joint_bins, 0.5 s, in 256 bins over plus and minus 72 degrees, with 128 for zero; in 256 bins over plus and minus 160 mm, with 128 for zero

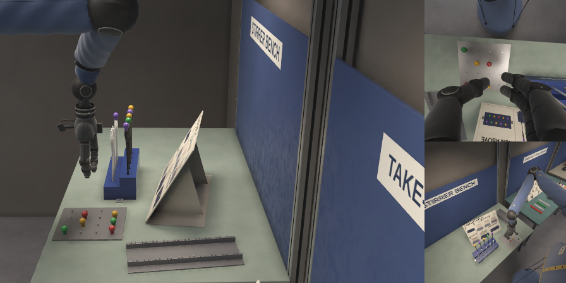R joints 99 39 -123 132 -64 -12 105, 521 -181 173, 0 0 -100, 29 96 0, 22, tips 0 -23 177, 15 21 178, -15 21 178. Torso joints 911. Base. Camera 268 -1819 866, 36 87 -34, 93 -37 3

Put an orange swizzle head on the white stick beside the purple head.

113 140 121 123 136 111 109 36 128 128 128 128 128 128 128 128 128 128 128 128 128
